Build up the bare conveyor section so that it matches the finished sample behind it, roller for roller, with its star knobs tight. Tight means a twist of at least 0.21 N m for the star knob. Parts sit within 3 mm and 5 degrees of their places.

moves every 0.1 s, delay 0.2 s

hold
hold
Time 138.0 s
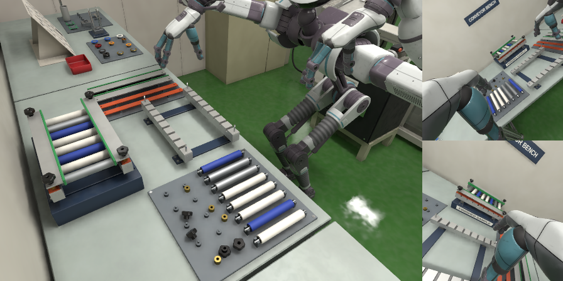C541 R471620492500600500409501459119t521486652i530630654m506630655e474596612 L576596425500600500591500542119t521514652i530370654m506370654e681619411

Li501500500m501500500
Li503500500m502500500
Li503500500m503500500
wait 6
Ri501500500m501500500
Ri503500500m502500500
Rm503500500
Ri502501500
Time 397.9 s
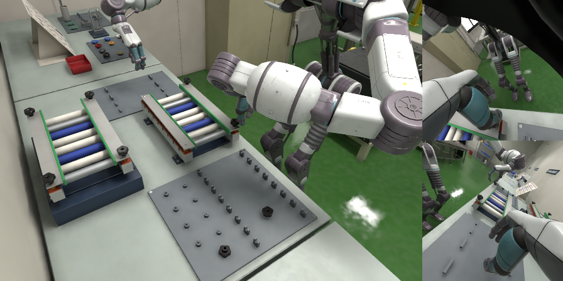C541 R415652549501600501554500416052t521522653i534594655m509594654e471586649 L525655452500600500460500408030t530464652i534414654m509414654e608605382

L484501505500495500500t489507500
L486500510500495500500t488502500
L490500513500496501500t489497499
L496500515500496501500t492493499e495499501
L501500515500495500500t496490499
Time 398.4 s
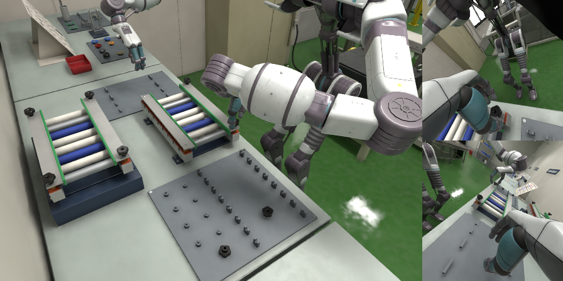C541 R414652548501600501554501416052t521522653i534594655m509594654e471586649 L519655453501600500469500405046t521480654i533414654m509414654e605606383

L505499513500495500500t501489499
L509500511500495500500t505488499
L512500506500495500500t509488499
L514500502500495500500t513489500
L514500496500494500500t513494500
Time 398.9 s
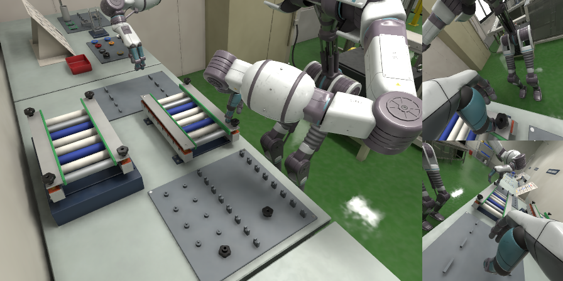C541 R414652549501600501554500416052t521522653i534594655m509594654e471586649 L519655459500600500477500403037t511472652i533414654m509414654e604606383

L513500492500494500500t515500501
L507501488500494500500t512506502
L502502486500494500500t507510503
L496502487501494500500t503512503
L492501488501494500500t498512502
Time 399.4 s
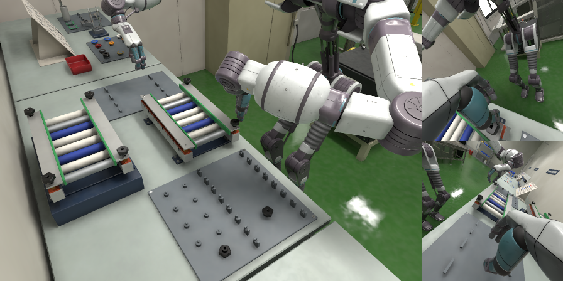C541 R415652549501600501554500416052t521522653i534594655m509594654e471586649 L524655456500600499485499401026t527460651i533414654m509414654e613606382

L489501492500495500500t495511502
L487501495500495500500t493509501
L485500501500495500500t492506500
L485500505500495500500t490501499e488498502
L487500509500496500500t490497499
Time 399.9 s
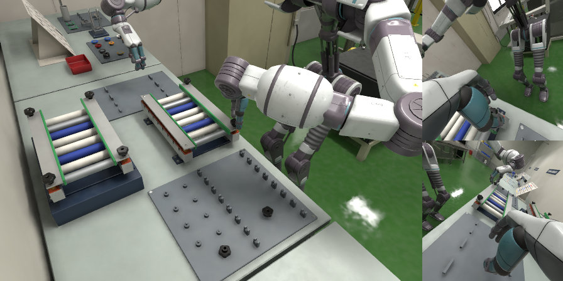C541 R415652549501600501554501416052t521522653i534594655m509594654e471586649 L520655451500600500496500400042t529476654i533414654m509414654e615605381

L491500512500496500500t492492499
L497500514500495500500t495489499
L501500515500495501500t499487499
L506500513500495501500t503486499
L510500511500495500500t508486499
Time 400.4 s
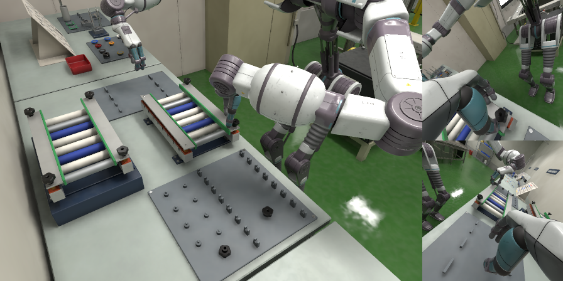C541 R414652549501600501554500416052t521522653i534594655m509594654e471586649 L515655455501600500504500400046t513480653i533414654m509414654e611606382

L514500507500495500500t512488500
L514500502500494500500t513494500
L514500496501494500500t515499501
L511500490501494500500t511505502
L506501487500494500500t506509502
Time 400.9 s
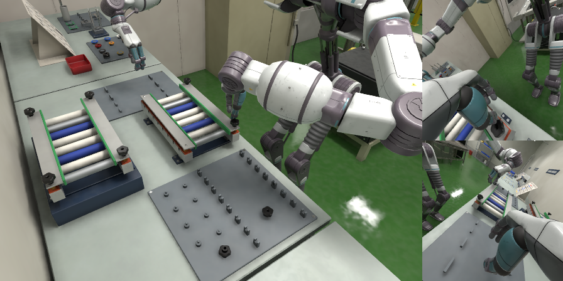C541 R414652549501600501554500416052t521522653i534594655m509594654e471586649 L519655459500600500512500401025t519459651i533414654m509414654e615606382

L501502486500494500500t502511502
L499502491t498512502
Lt495512502
L499501499t494510501
Lt492508501
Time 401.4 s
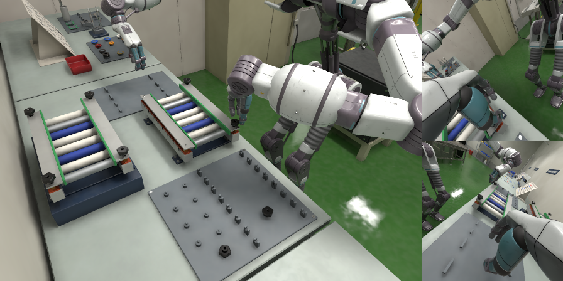C541 R415652549501600501554500416052t521522653i534594655m509594654e471586649 L522655454500600500520500402033t529467653i533414654m509414654e623605380

L498500499t491505500
L495500496500498500500t491502500
L491501493500496500500t491500499
L488501493500496500500t491498499e495497500
L485501496500496500500t492495499
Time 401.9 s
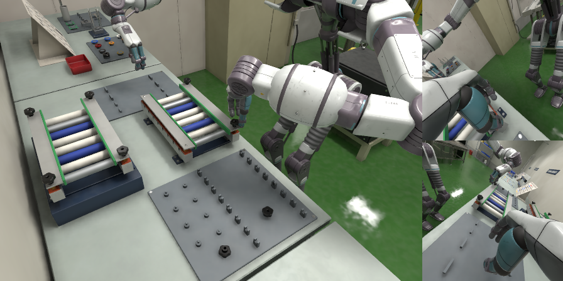C541 R415652549501600501554501416052t521522653i534594655m509594654e471586649 L521655453500600500523500403043t525477654i533414654m509414654e623604380

L485500501500495500500t494493499
L486500506500495500500t496491499
L489499510500495500500t499490499
L493499513500495500500t502489499
L498499514500495501500t505489499
